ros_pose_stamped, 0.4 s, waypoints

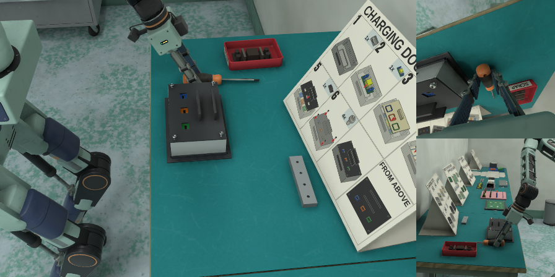R 471 121 27, 44 -2 -90, 3 100 -1, 32. Base. Camera 435 -707 687, 6 67 -74, 100 -8 0
pose: {position: {x: 0.4712, y: 0.1211, z: 0.0267}, orientation: {x: 0.012, y: 0.974, z: -0.008, w: 0.228}}
gripper: {position: 0.0322}
base: {forward: 0.0000, left: 0.0000, turn_left: 0.000}

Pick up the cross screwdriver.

pose: {position: {x: 0.4609, y: 0.1358, z: 0.0571}, orientation: {x: 0.058, y: 0.979, z: -0.016, w: 0.197}}
gripper: {position: 0.0002}
base: {forward: 0.0001, left: 0.0000, turn_left: 0.000}
